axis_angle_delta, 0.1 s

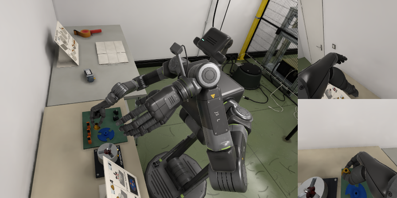R 528 -198 967, 32 50 -80, 84 -54 0, 5, tips 15 33 124, 16 61 125, 7 45 63, -10 41 57, -22 41 51. L 498 188 1419, 60 -48 -64, -73 -66 -20, 96, tips 15 12 123, 21 -106 124, 4 -106 125, -13 -107 122, -28 -104 102. Base. Camera 653 534 1818, -38 -63 -67, -89 46 7

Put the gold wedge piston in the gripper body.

right position: -0.2 5.7 1.3; rotation: 0.00 0.02 1.00 5.1; gripper: 0.0; thumb: 0.1 1.0 -0.3; index: 0.1 -1.0 -0.3; middle: 0.0 0.0 0.0; ring: 0.0 0.0 0.0; little: 0.0 0.0 -0.1
left position: 0.0 0.0 0.0; rotation: -0.17 -0.96 -0.20 0.1
base: 0.0 0.0 0.0
